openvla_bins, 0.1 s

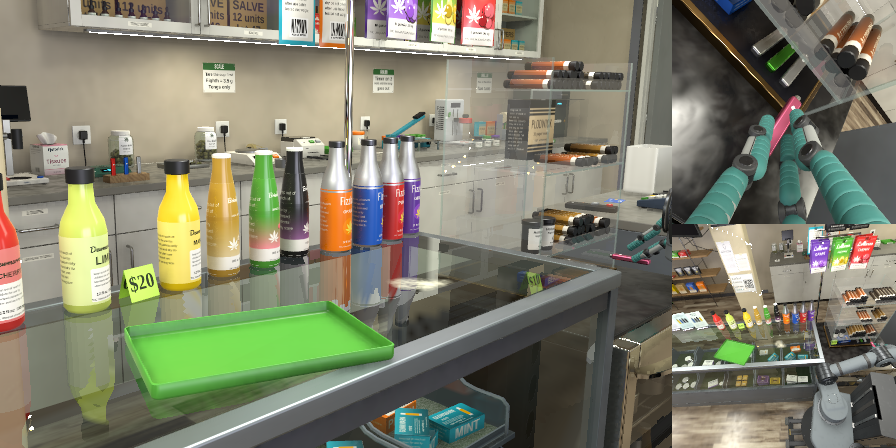R 691 65 1589, -56 52 65, -45 -85 29, 21. Base. Camera 442, 1 -98 -19

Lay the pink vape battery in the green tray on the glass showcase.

131 127 124 128 128 128 19 128 128 128
